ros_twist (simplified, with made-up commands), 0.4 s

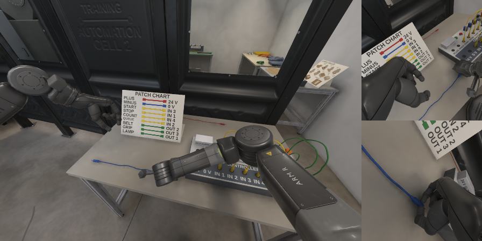R 427 17 800, -2 -26 -96, 100 -6 0, 2, tips 18 34 106, 19 57 108, 6 44 65, -10 41 58, -22 41 52. L 450 252 1102, -19 -28 -94, -85 53 2, 13, tips 15 -27 124, 15 -67 125, 6 -44 74, -10 -40 66, -21 -39 60. Base. Head 0 34. Camera 105 3 1387, 80 0 -61, 0 -100 0

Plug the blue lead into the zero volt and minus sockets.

right_twist: {linear: {x: 0.001, y: 0.002, z: 0.043}, angular: {x: 0.00, y: 0.00, z: 0.00}}
right_gripper: {position: 0.000}
right_thumb: {thumb_x: 0.004, thumb_y: 0.027, thumb_z: -0.014}
right_index: {index_x: 0.006, index_y: -0.024, index_z: -0.017}
right_middle: {middle_x: 0.000, middle_y: 0.002, middle_z: -0.003}
right_ring: {ring_x: 0.001, ring_y: 0.005, ring_z: -0.002}
right_little: {little_x: 0.000, little_y: 0.000, little_z: 0.000}
left_twist: {linear: {x: 0.001, y: 0.001, z: 0.000}, angular: {x: 0.00, y: 0.02, z: 0.02}}
left_gripper: {position: 0.017}
left_thumb: {thumb_x: 0.000, thumb_y: 0.004, thumb_z: 0.000}
left_index: {index_x: 0.000, index_y: -0.004, index_z: 0.000}
left_middle: {middle_x: 0.000, middle_y: 0.000, middle_z: 0.000}
left_ring: {ring_x: 0.000, ring_y: 0.000, ring_z: 0.000}
left_little: {little_x: 0.000, little_y: 0.000, little_z: 0.000}
cmd_vel: {linear: {x: 0.000, y: 0.000}, angular: {z: 0.000}}
head: {pan: 0.00, tilt: 0.00}
